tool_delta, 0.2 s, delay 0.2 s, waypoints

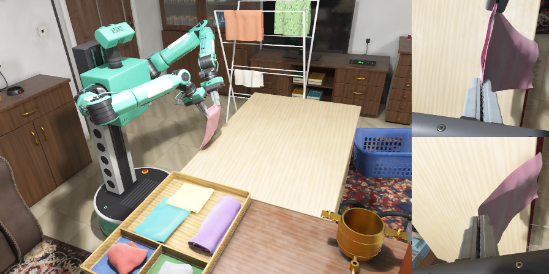R -45 667 1365, 48 87 6, -81 42 42, 2. L 10 670 1463, 18 85 -50, -80 42 42, 2. Base. Camera 1668, -3 51 86, 100 7 0

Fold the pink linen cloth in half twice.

R512459543503500499501 L482460541503500500500 B499500500
